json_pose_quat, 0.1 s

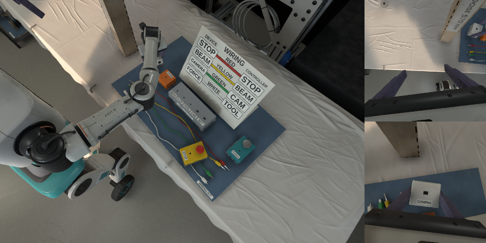R 645 -82 82, 16 26 -95, 85 -53 0, 85. L 409 336 364, 29 0 -96, 0 -100 0, 128. Base. Camera 153 -604 976, 30 20 -93, 56 -83 0
{"right": {"position": [0.645, -0.082, 0.082], "rotation": [0.075, -0.863, -0.481, -0.135], "gripper": 0.085}, "left": {"position": [0.409, 0.336, 0.364], "rotation": [0.000, -0.989, 0.000, -0.147], "gripper": 0.128}, "base": [0.000, 0.000, 0.000]}

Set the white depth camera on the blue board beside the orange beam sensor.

{"right": {"position": [0.644, -0.082, 0.065], "rotation": [0.075, -0.863, -0.481, -0.136], "gripper": 0.075}, "left": {"position": [0.408, 0.336, 0.365]}}
